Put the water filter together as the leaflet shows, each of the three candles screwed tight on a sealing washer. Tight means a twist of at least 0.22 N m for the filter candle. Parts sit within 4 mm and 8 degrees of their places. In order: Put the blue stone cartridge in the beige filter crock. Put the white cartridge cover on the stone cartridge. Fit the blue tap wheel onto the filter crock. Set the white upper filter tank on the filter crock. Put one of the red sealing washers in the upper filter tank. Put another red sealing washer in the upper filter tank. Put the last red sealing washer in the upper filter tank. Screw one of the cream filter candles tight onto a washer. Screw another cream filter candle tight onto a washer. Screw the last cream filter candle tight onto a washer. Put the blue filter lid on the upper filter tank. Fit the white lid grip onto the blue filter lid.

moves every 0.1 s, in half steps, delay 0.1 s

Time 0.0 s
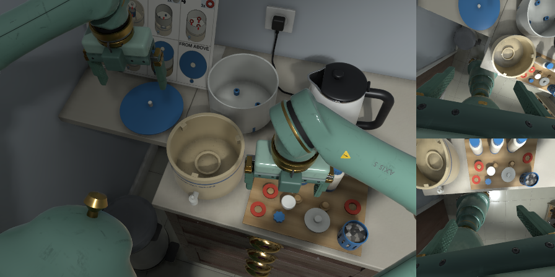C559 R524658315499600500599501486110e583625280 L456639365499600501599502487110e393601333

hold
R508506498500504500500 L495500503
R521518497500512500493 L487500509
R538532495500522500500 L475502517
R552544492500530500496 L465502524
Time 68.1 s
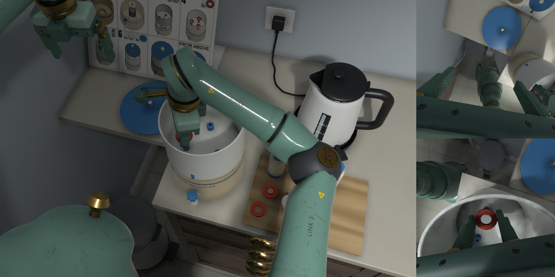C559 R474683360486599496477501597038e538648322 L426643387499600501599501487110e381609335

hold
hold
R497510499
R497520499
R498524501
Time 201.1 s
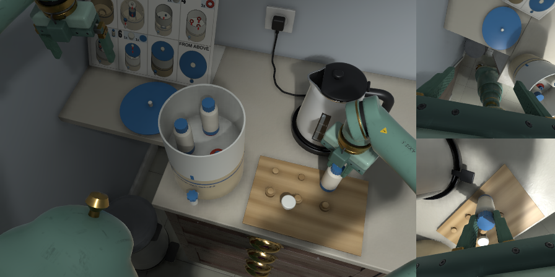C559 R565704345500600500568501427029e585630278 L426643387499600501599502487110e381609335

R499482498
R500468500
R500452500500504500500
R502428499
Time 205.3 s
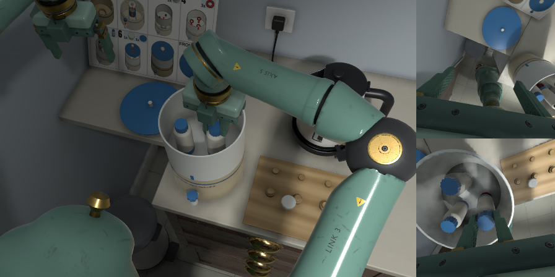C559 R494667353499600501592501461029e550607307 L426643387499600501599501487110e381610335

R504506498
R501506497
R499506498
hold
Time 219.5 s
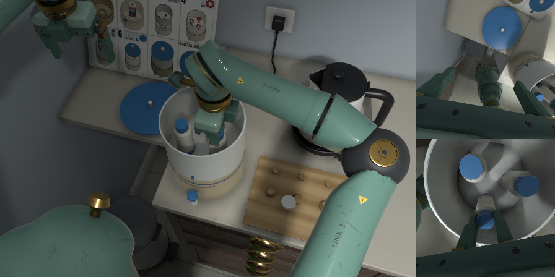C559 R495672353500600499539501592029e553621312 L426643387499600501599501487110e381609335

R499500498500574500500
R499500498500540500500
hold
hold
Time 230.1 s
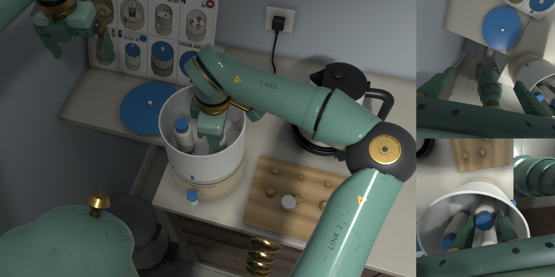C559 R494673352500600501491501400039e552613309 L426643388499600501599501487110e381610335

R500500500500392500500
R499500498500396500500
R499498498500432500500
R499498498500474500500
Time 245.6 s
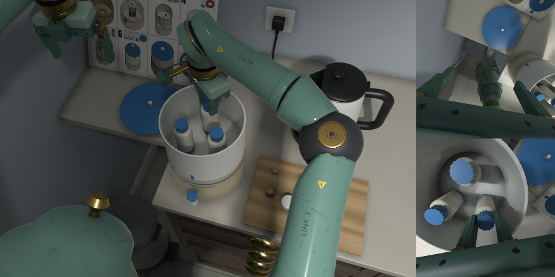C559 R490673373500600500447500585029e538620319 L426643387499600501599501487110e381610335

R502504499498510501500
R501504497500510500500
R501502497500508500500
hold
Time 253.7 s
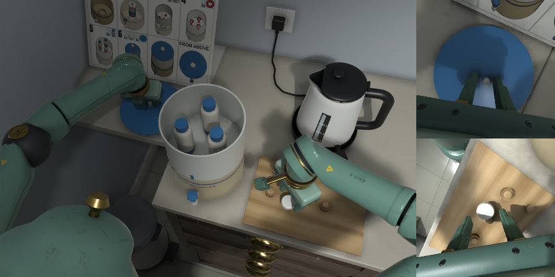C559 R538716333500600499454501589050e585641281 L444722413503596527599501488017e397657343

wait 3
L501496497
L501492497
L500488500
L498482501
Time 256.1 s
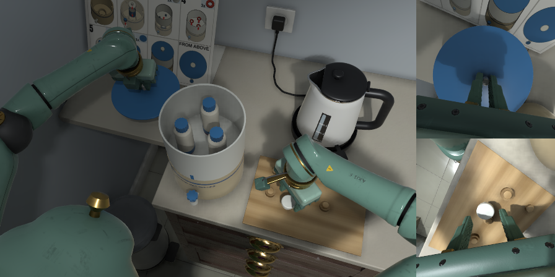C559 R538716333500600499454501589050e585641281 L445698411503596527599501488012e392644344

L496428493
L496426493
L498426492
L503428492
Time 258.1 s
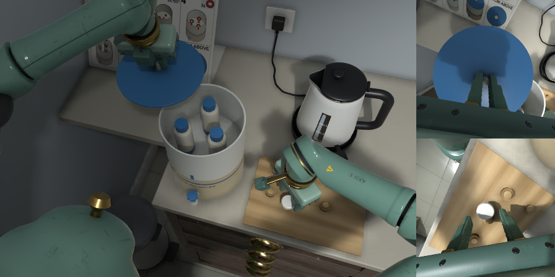C559 R538716333500600499454501589050e585642280 L467649384503596527599501488012e401613338

L549500445
L547500446
L548500448
L546502448
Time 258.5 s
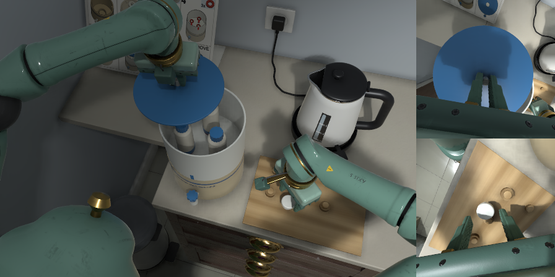C559 R538716333500600499454501589050e585642281 L477650373503596527599501488012e406610336

L544506449
L537514457
L529520468
L516524483
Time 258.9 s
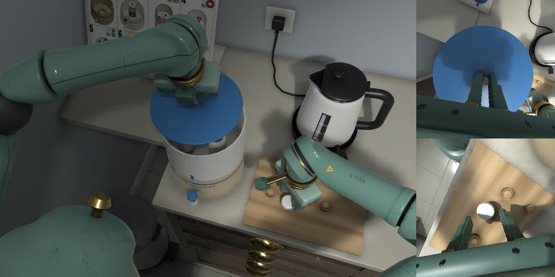C559 R538716332500600499454501589050e585642281 L486652363503596527599501488012e412609334

L505522493
L499512498
hold
hold
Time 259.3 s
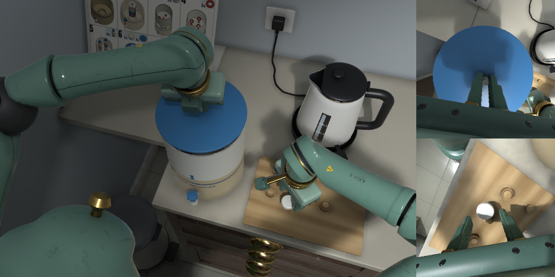C559 R538716333500600499454501589050e585642280 L487656362503596527599501488012e414610334

hold
L500504500
L499508503
L499508503
L501506502
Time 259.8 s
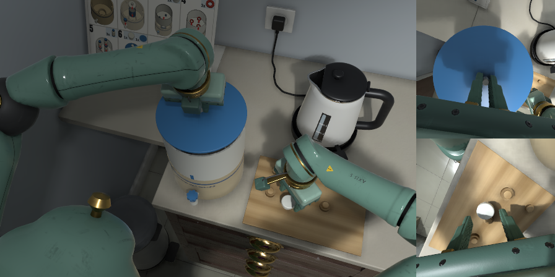C559 R538716333500600499454501589050e585642280 L488657362503596527599501488012e414611334

L500508500
L499508498
L500504500
L500502500
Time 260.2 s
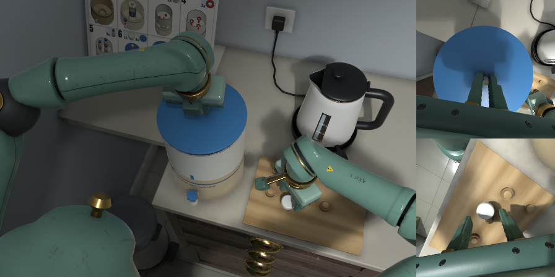C559 R538716333500600499454501589050e585642280 L488659362503596527599501487012e413612335

hold
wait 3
L499500498
L499502498
L499504498
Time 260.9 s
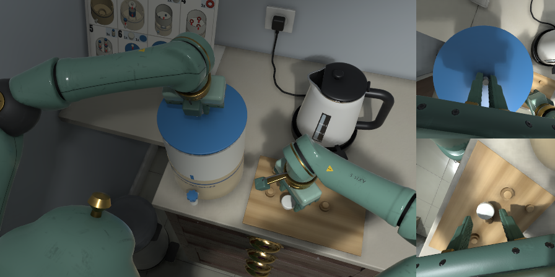C559 R538716333500600499454501589050e585642280 L488660362503596527599501487012e413612335

L499504498
L499504498
L499502498
L499502498
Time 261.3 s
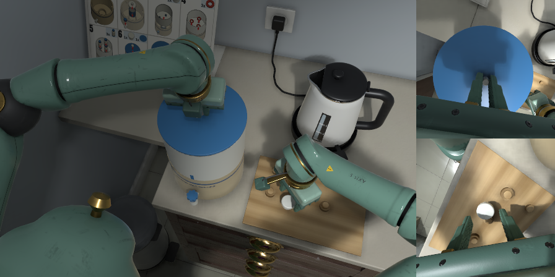C559 R538716333500600499454501589050e585642280 L488661362503596527599501487012e413613335

L499504498
L500504500
L500504500
L499504498
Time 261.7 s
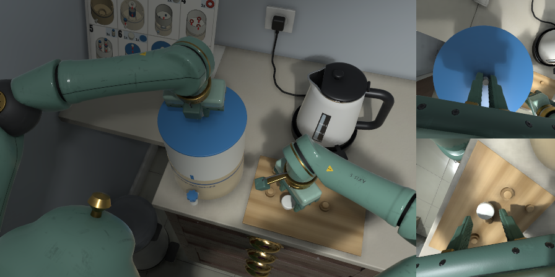C559 R538716333500600499454501589050e585642280 L488662362503596527599501488012e413614336

L499502498
L500504500
L499498498
hold
hold
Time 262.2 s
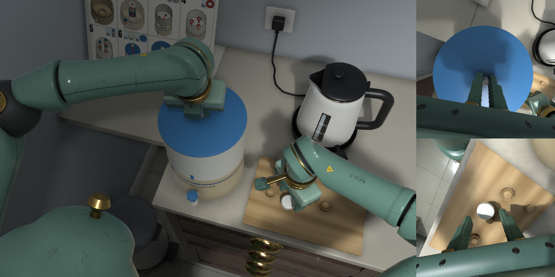C559 R538716332500600499454501589050e585642280 L488662362503596527599501487012e413614336

hold
hold
hold
L500500500500500500523
hold
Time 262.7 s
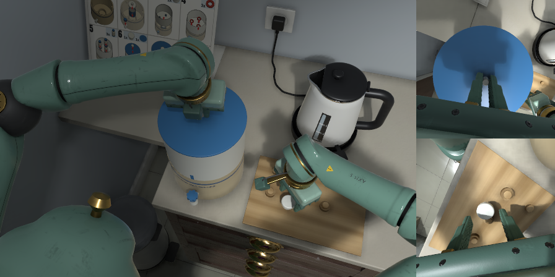C559 R538716333500600499454501589050e585642280 L488662362503596527599501487013e413614336

hold
hold
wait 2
Re498490501 L498478496
L495456494500500500505
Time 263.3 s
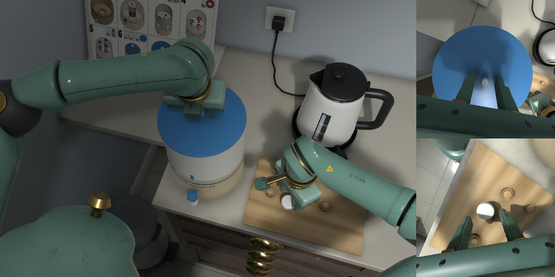C559 R538716333500600499454501589050e585642280 L488662362503596527599501487035e413614336

L483434493
L466428494498500501504
L440446505496500502500
L417476512496500502507
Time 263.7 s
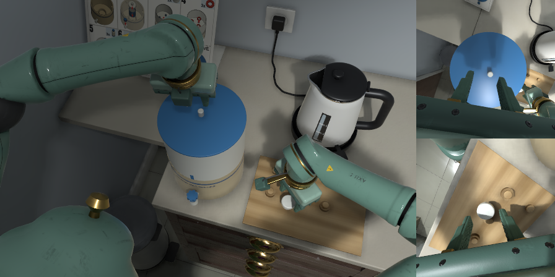C559 R538716332500600499454501589050e584640281 L483648361503597526599501487044e410606333

L404494518496500502500
L402498519496500502507
L404498518496500502500
L404498518495500503508
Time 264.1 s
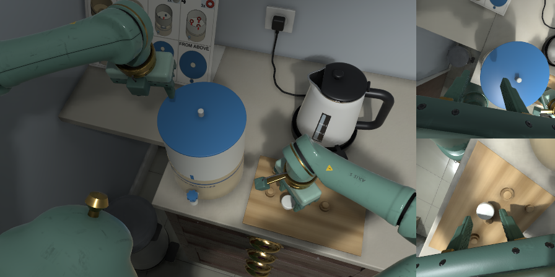C559 R538716333500600499454501589050e584640281 L463646365502597524599501487058e393605334

L404498518
L404500518496500500506
L402498519494500501500
L402496519495498503506
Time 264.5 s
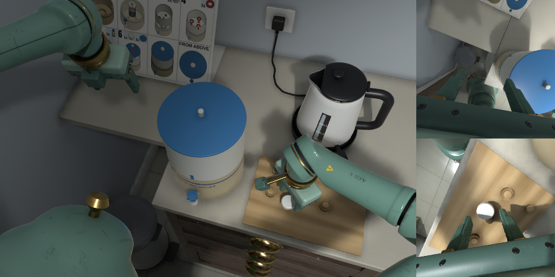C559 R538716333500600499454501589050e585640281 L442646370502598521599501487072e376607333

L415494517e443516488
L429496515496500502500
L446498513
L462498510
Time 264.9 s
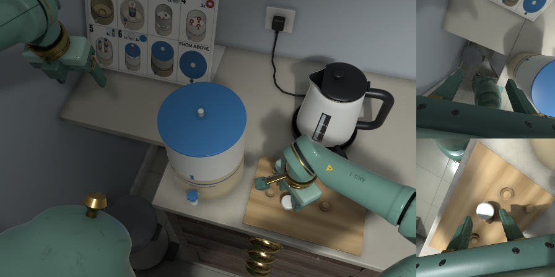C559 R538716333500600499454501589050e584640281 L425645373501598518599501487078e363610330

L480498505
L494498501500500500505
hold
hold
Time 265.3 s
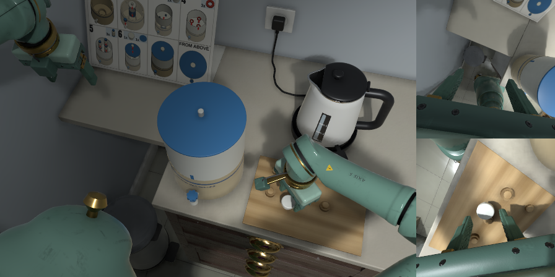C559 R538716333500600499454501589050e584640281 L422645375501598518599501487083e360611329

L501500497501500502497
hold
hold
hold
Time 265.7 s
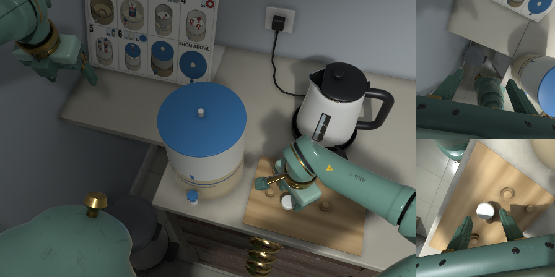C559 R538716333500600499454501589050e584640281 L422645374501598518599502487080e360611329

R500502500
R499506498
R497508499
R497510499
R500510500
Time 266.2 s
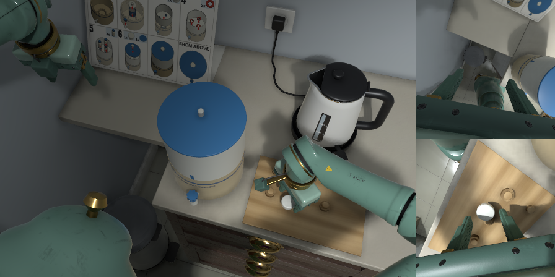C559 R537717332500600499454501589050e584640281 L422645374501598518599502487080e360611329

R499512498
R497512499
R497510499
R499510498
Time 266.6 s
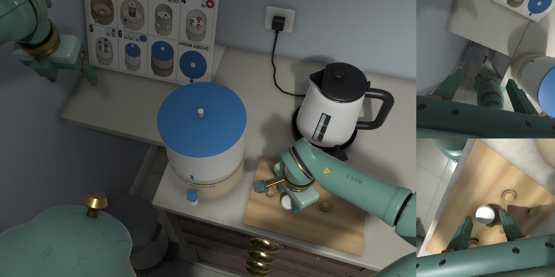C559 R537720333500600499454501589050e584642282 L422645374501598518599502487080e360611329

R499510498
R499510498
R497510499
R499508498
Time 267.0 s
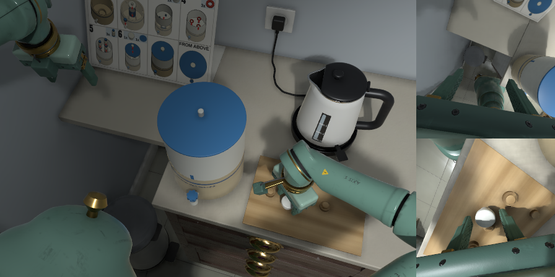C559 R537722332500600499454501589050e584643282 L422645374501598518599502487080e360611329

R500506500
hold
hold
hold
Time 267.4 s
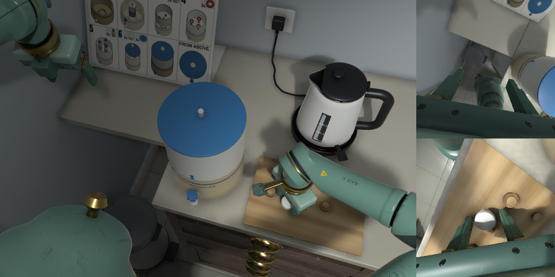C559 R537724332500600499454501589050e583643282 L422645374501598518599502487080e360611329

L503498505497500499504
L505496511497500499513
L511498517496500500500
L516498523494500501508
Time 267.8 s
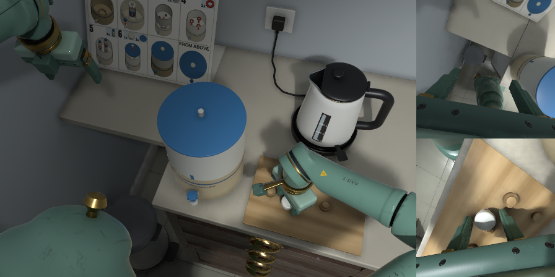C559 R537724332500600499454501589050e583643282 L423645376501599517599501487093e362611330

L518498527494500501500
L518498527495500503506
L514498524496500502500
L512498521496500500503
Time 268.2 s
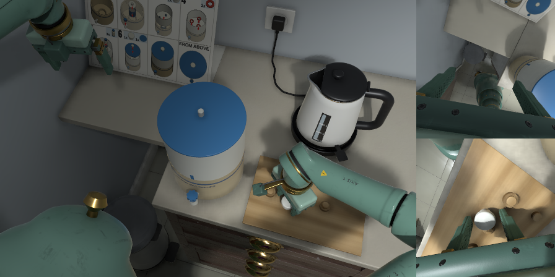C559 R537724333500600499454501589050e583643282 L426645382500599511599502487107e369610333

L508498516
L505498511
L503498505500500500500
hold
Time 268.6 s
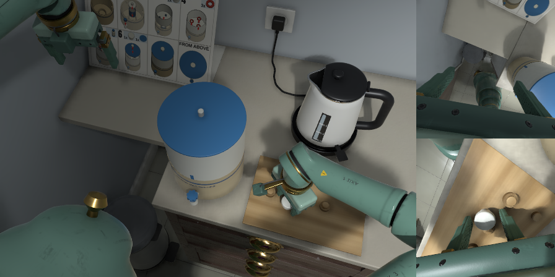C559 R537724333500600499454501589050e583643282 L428644385500600510599501487110e375610335

hold
hold
R501500497500500500460
R501498497500500500460
R500498500500500500460
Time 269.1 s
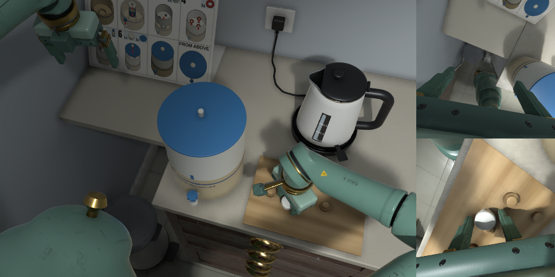C559 R537724332500600499454501589035e584643282 L428644385500600509599501487110e375610335

R500498500500500500490
R499500498500500500490
R499500498500500500490
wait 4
R500482500
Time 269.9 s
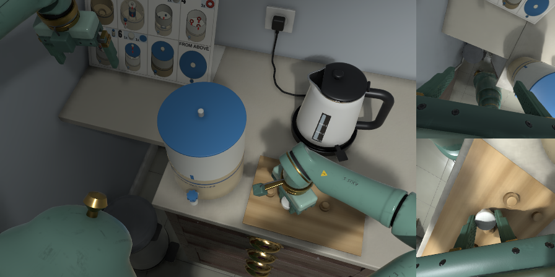C559 R537724332500600499454501589034e584643282 L428644385500600509599501487110e375610335

R500462500
R499442498
R499428498500502500500
R497418499500506500500
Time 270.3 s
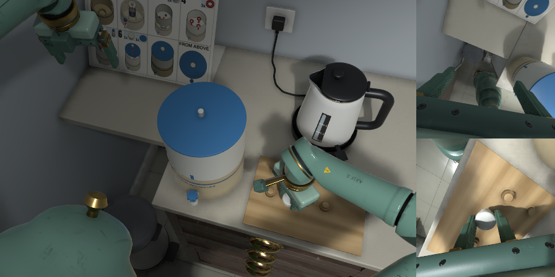C559 R537717332500600499454501589034e584640281 L428644385500600509599501487110e375610335

R496416500500508500500
R494418501498510501500
R495418503497514499500
R495416504499516498500
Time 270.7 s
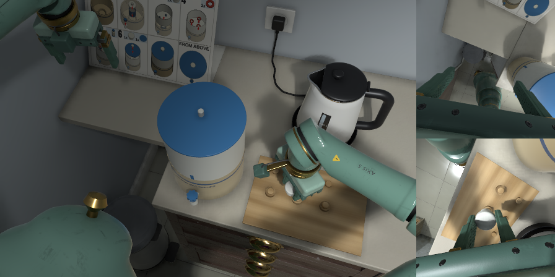C559 R536699332500600499459500591034e585634279 L428644385500600509599501487110e375610335

R497416504500516500500
R499418503500514500500
R498420501500514500500
R496420502498516501500
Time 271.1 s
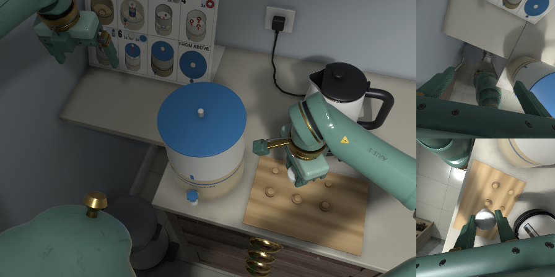C559 R536681333500600499469501595034e584627279 L428644385500600509599502487110e375610335

R495418503500516500500e487456504
R495418503499516498500
R492420502499516498500
R480424510500516500500
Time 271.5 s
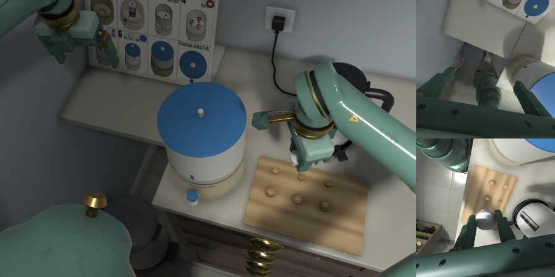C559 R535663334500600499481501598034e581618280 L428644385500600509599501487110e375610335

R467432519500516500500
R450456529500514500500
R436480538500514500500
R431496541500512500500
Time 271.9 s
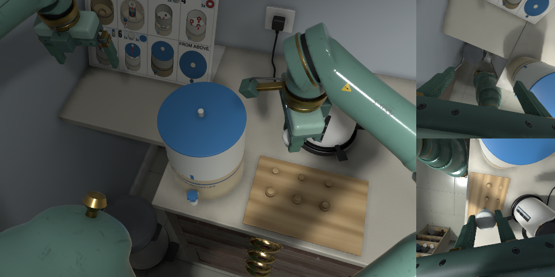C559 R528649338500600499493501600034e575611286 L428644385500600509599502487110e375610335

R429500542501512502500
R428500540501512502500
R428500540503510501500
R428500540503510501500
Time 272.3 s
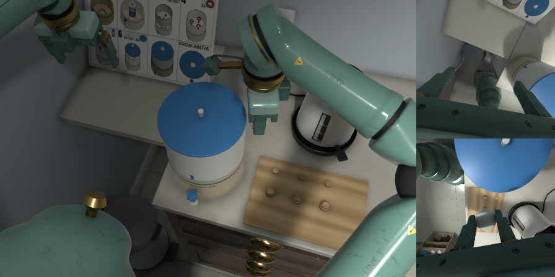C559 R513649347500600498502502600034e563608298 L428644385500600509599502487110e375610335

R430502539500512500500
R430502539500512500500
R431502541503510501500
R437508535503510501500
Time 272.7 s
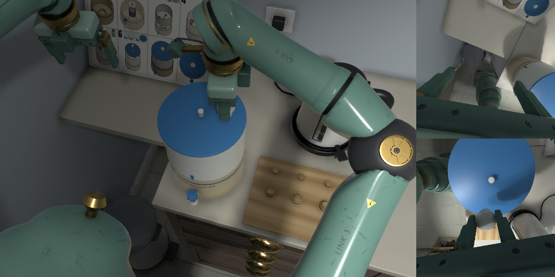C559 R498649356500600498511502599034e549607309 L428644385500600509599502487110e375610335

R450516529501508502500
R473522518
R492524506
R500514500
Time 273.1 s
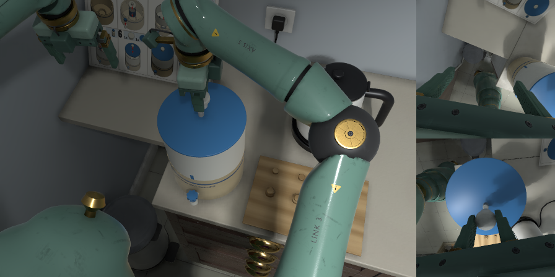C559 R487652362499600498516502599034e539609314 L428644385500600509599501487110e375610335

hold
R499500498
hold
hold
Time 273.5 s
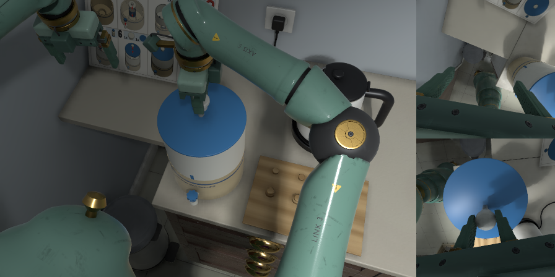C559 R487654362499600499516501599034e540611315 L428644385500600509599501487110e375610335

hold
R502500499
R502500499
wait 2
R499500498
R497502499
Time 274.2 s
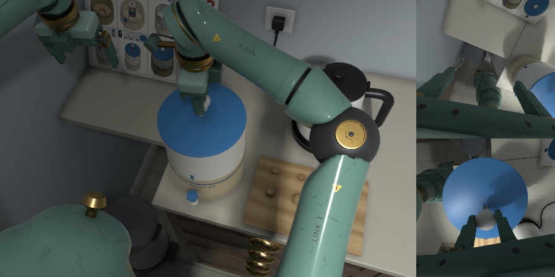C559 R487654362499600499516501599034e540611315 L428644385500600509599501487110e375610335

R496504500
R496504500
R499504498
R501504497
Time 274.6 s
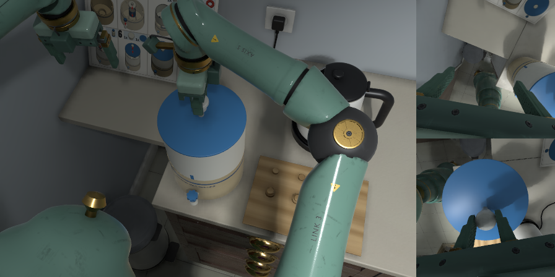C559 R487655362499600499516502599034e540611315 L428644385500600509599501487110e375610335

R501504497
hold
R500500500
hold
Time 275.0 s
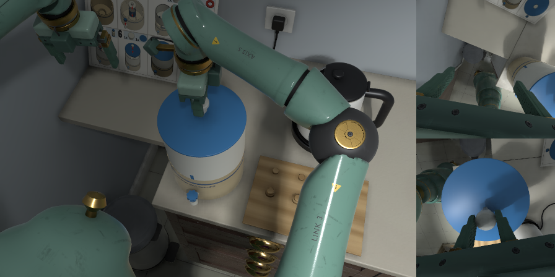C559 R487656362499600499516501599034e540612315 L428644385500600509599501487110e375610335

R499500498
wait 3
R497500499
hold
R499502498
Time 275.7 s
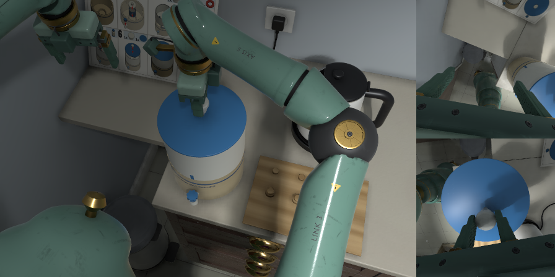C559 R487656362499600499516502599034e540612315 L428644385500600509599501487110e375610335

hold
R499502498
R498502496
R498504496
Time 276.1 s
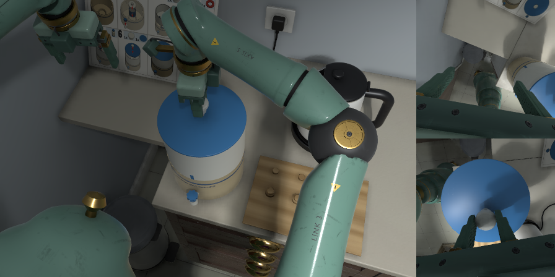C559 R486657362499600499516501599034e540612315 L428644385500600509599501487110e375610335

hold
R502504499
R502506499
R500506500
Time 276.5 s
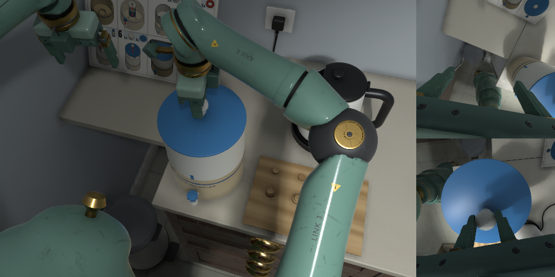C559 R486658362499600499516501599034e540613316 L428644385500600509599501487110e375610335

hold
R499502498
R501504497
hold
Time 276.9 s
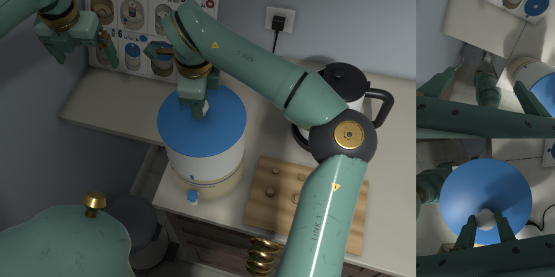C559 R486659362499600499516501599034e540613316 L428644385500600509599501487110e375610335

R500502500
R499502498
R499504498
R499504498
